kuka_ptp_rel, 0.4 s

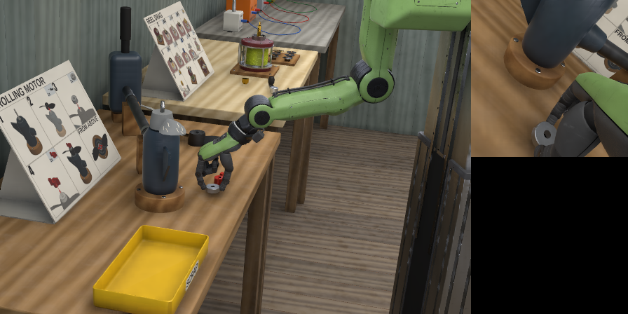R joints -9 6 87 -42 11, 424 -211 23, -1 0 -100, 99 -13 -1, 18, tips 15 23 124, 15 68 125, 7 45 62, -10 43 56. Torso joints 860. Base. Camera 635 1413 726, -15 -92 -36, -99 14 7

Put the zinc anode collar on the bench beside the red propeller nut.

PTP_REL {A1 0.33, A2 -0.06, A3 -1.56, A4 1.22, A5 -0.06}
GRIP(3.0)
